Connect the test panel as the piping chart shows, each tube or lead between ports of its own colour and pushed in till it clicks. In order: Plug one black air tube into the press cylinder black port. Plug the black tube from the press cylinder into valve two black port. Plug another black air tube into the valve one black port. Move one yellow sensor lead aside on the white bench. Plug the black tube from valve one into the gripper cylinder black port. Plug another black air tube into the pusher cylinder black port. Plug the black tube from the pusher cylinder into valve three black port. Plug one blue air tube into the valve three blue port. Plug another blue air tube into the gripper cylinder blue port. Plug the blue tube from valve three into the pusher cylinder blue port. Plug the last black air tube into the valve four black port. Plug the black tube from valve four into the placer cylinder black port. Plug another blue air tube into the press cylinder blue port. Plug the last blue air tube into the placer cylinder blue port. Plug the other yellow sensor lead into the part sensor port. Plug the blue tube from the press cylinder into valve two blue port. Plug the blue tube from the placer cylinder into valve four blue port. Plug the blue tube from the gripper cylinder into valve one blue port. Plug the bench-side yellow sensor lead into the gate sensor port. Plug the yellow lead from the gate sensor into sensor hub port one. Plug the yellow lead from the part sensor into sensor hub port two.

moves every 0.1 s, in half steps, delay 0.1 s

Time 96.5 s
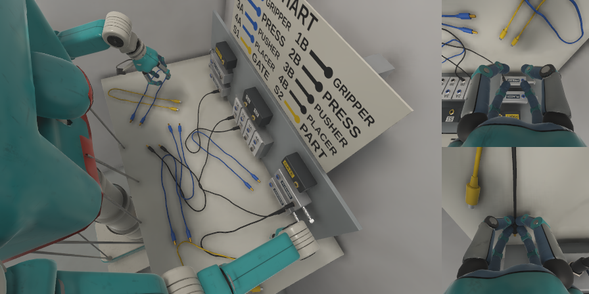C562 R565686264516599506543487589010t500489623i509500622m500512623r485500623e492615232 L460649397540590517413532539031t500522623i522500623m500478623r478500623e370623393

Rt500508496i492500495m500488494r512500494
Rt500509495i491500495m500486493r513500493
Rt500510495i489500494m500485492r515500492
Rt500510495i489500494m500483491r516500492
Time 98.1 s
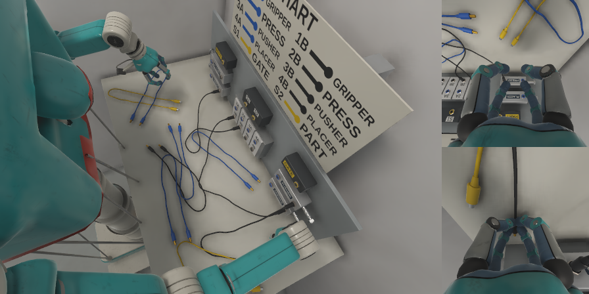C562 R564685264516599506543487589005t500493621i508500622m500512624r486500624e491616232 L460649397540590517413532539031t500522623i522500623m500478623r478500623e370623393

R492418503506498496500
R487398511508498495500
R478388520508498497500
R474386530510498497500
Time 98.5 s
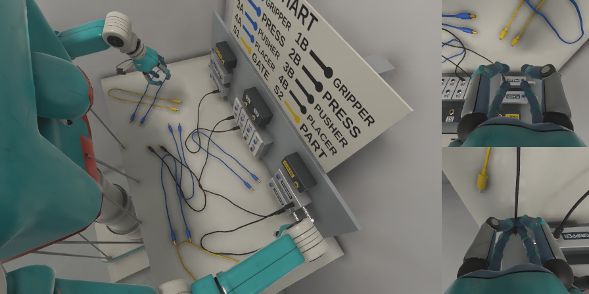C562 R563669265518598511542482589005t500494621i508500622m500512624r486500623e489617227 L460649397540590517413532539031t500522623i522500623m500478623r478500623e370623393

R469394540510498495500
R462402551510496497500
R455412565508496499500e503504532
R452422576506498498500e504506546
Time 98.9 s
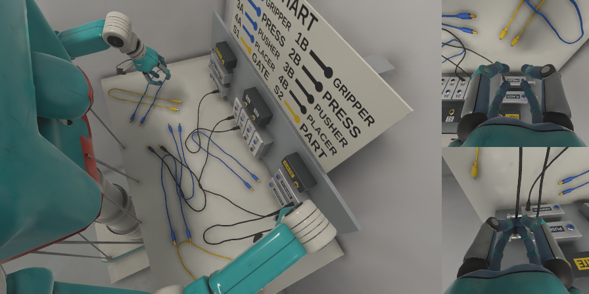C562 R556646274521596518539474588005t500494621i508500622m500512624r487500623e488617226 L460649397540590517413532539031t500522623i522500623m500478623r478500623e370623393

R445438586504498500500e504504554
R443456594504496502500
R440476598502496504500
R438494599500496506500
